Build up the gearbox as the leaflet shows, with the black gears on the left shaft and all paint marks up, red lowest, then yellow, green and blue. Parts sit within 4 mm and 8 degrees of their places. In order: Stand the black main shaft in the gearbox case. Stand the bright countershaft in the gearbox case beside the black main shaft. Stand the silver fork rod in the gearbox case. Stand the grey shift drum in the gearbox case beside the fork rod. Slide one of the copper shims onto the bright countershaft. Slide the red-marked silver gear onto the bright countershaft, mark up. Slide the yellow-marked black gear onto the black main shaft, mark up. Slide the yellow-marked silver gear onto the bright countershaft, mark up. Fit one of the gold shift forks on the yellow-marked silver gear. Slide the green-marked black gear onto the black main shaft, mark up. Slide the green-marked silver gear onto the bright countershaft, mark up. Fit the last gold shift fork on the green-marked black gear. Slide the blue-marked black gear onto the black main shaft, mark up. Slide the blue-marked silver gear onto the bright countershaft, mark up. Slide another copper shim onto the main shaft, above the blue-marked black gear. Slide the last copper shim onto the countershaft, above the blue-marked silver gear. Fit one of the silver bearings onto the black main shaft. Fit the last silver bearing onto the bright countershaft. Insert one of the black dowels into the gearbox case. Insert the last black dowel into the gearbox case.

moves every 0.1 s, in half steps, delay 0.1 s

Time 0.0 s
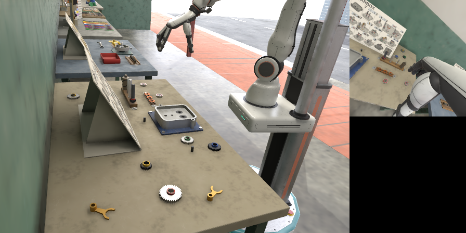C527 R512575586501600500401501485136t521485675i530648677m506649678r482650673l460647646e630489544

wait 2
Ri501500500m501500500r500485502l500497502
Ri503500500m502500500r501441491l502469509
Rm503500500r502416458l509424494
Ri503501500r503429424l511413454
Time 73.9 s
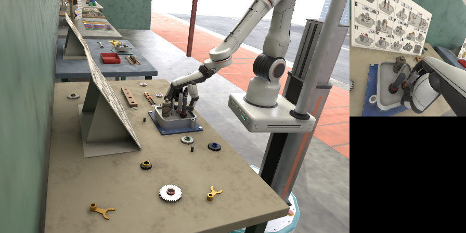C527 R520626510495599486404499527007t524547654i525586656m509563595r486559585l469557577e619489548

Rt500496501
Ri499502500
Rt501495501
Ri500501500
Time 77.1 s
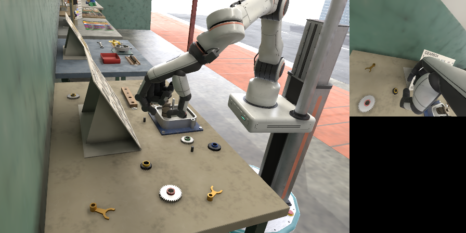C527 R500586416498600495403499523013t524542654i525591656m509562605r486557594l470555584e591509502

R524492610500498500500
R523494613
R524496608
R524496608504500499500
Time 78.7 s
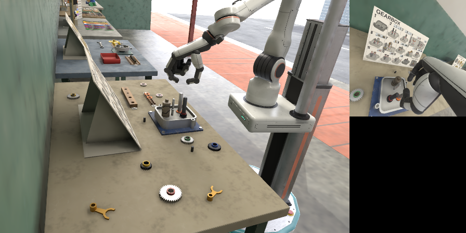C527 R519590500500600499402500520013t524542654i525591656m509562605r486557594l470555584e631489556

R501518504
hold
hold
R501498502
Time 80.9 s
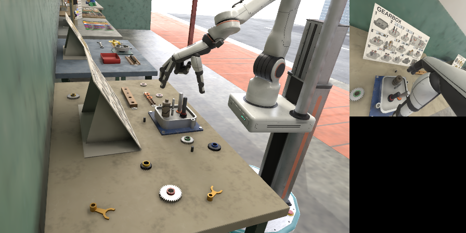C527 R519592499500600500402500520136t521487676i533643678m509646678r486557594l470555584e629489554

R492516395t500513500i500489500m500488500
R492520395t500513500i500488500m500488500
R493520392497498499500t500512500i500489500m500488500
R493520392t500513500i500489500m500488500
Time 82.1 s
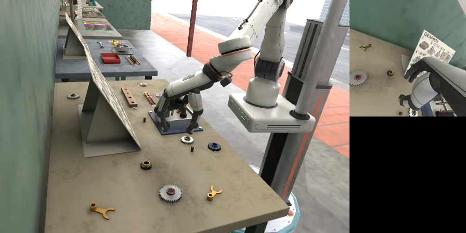C527 R513604431500600501402500519055t521528677i533604678m509604678r486557594l470555584e598501510

R493522392t500505499i500498499m500497499r500501498l500500498
R493524397t500499500i500499500m501500500r500501500l500500501
R495532403t500503500i500498500m500498500r500500499l500500499
R493542410t500506500i500497500m500498500r500500496l500501497
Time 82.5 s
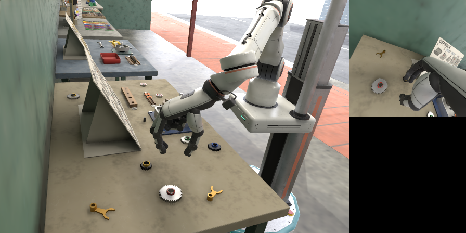C527 R511609407500600500402500520049t522531676i533601678m509602677r486557593l470555584e592515493

R496552432496498501500t500501500i501500500m499500500r500500501l501500500
R495554455i500502500m500501500r500500502
R497546480l500500502
R500532494i500501500l500500501
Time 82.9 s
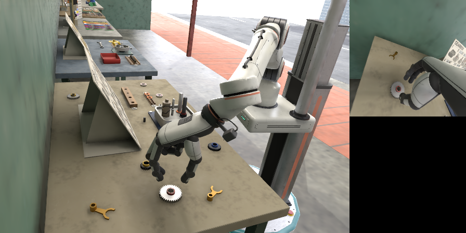C527 R510619392500600500402500519046t522533676i534600678m509601677r486557592l470556583e589532481

R501514502
hold
hold
hold
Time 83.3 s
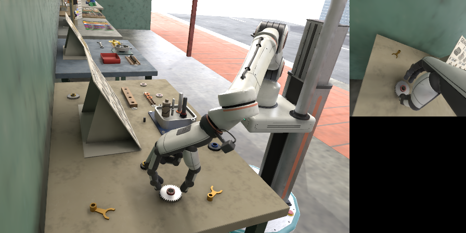C527 R510625390500600499402500519049t521531676i534602678m509602678r486557594l470555584e588534479

hold
hold
R503496503
hold
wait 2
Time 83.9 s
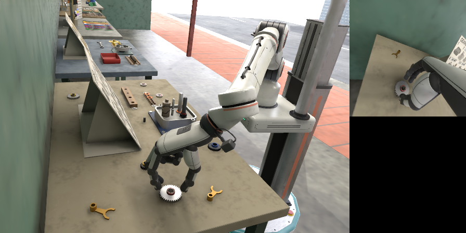C527 R510625390500600499402500519049t521531676i534602678m509602678r486557594l470555584e588533480

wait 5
R501508502
R499518503498502501500
R499520503
R501512502
R503506501
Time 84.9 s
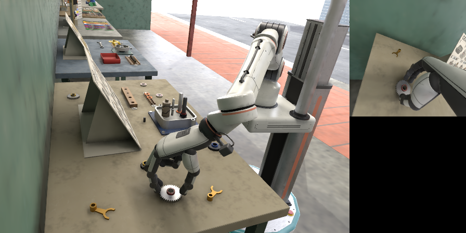C527 R510628390500600498402500520049t521531676i534602678m509602678r486557594l470555584e588535479

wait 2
Rt500501500i500498500m500501500
Rt500504500i500495500
hold
Ri500495500
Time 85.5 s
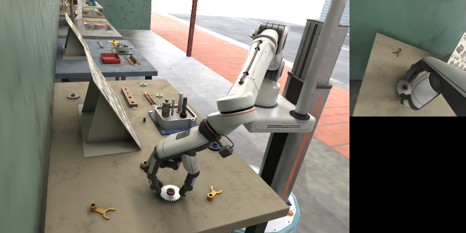C527 R510628390500600498402500520047t521532676i534600678m509603678r486557594l470555584e588535479

Rt500503500i500495500
Rt500503500i500495500
Ri500494500
Rt500503501i500494500
Rt501503500i499497499m500499500
R503500503t501511498i499495498m500495499r500500497l500501497
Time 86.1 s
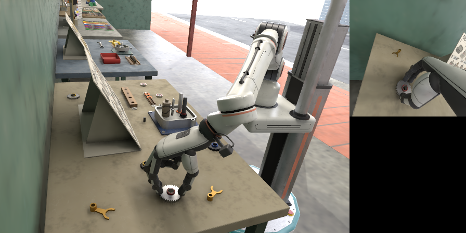C527 R509628390499600498402499520042t521535677i534594679m509603678r486557594l470555584e588535479

R503494503t502518495i498491497m500491498r500500496l501501496
R501486504t502520495i498489497m500492498r500500496
R501476502r500500496l501501496
R501468502r500500496
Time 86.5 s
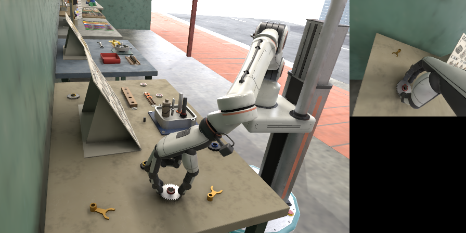C527 R510627390500600498402500520040t521536677i534595678m509601677r486557590l470556581e588534479

R503468501r500500496l501501497
R503478501r500501496l500501497
hold
R501498504r500501496l500501497
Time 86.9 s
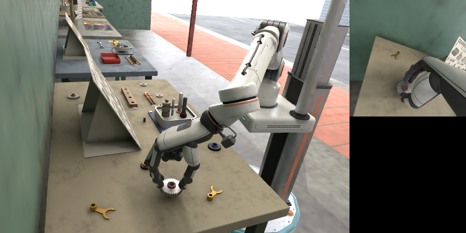C527 R510622390499600498402500520040t520536677i534595678m509601677r486558585l470558576e588533480

hold
R501492504r499501497l500501497
R503476508
R502456518r499502498
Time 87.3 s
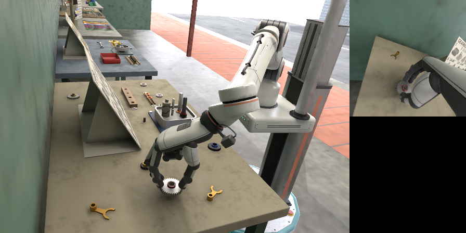C527 R510622390499600498402500520040t520536677i534595678m509601677r486558582l469559574e588532480

R505442545
R505440570
R507448590
R508458599
